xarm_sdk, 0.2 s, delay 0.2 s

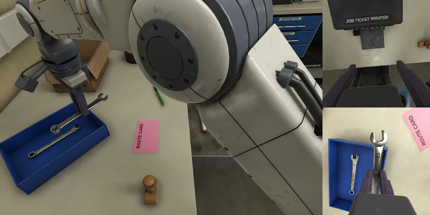R 746 -530 1005, 12 -10 -99, -78 60 -16, 13. L 591 -119 1162, 0 0 -100, 0 -100 0, 80. Camera 503 -180 1348, 6 -72 -70, -100 -4 -5
right.set_servo_cartesian([746.3, -529.7, 1004.8, -171.0, -0.3, -127.5])
right.set_gripper_position(135)
left.set_servo_cartesian([590.9, -118.6, 1161.8, 180.0, 0.0, 0.0])
left.set_gripper_position(850)

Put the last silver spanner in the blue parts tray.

right.set_servo_cartesian([822.3, -495.3, 970.0, -170.1, 0.1, -131.5])
right.set_gripper_position(84)
left.set_servo_cartesian([590.8, -118.4, 1161.9, 180.0, 0.0, 0.0])
